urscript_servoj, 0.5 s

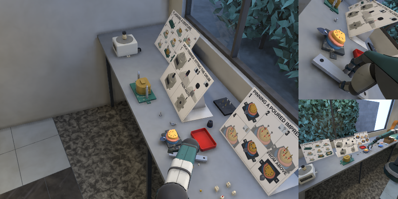R joints 39 57 62 23 -3, 654 -461 824, 0 -4 -100, 81 -59 2, 20, tips 16 30 124, 24 64 125, 4 66 125. Torso joints 527. Base. Camera -83 30 1940, 70 -27 -66, -36 -93 0
servoj([0.6780, 0.9867, 1.0803, 0.4045, -0.0573])
rq_move(202)
set_thumb([0.016, 0.030, 0.124])
set_index([0.024, 0.064, 0.125])
set_middle([0.004, 0.066, 0.125])
set_torso([0.527])
set_base([0.000, 0.000, 0.0000])

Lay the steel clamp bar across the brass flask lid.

servoj([0.6769, 0.9762, 1.0823, 0.4127, -0.0565])
rq_move(241)
set_thumb([0.020, 0.064, 0.109])
set_index([0.020, 0.041, 0.116])
set_middle([0.004, 0.057, 0.121])
set_base([0.000, 0.000, 0.0001])
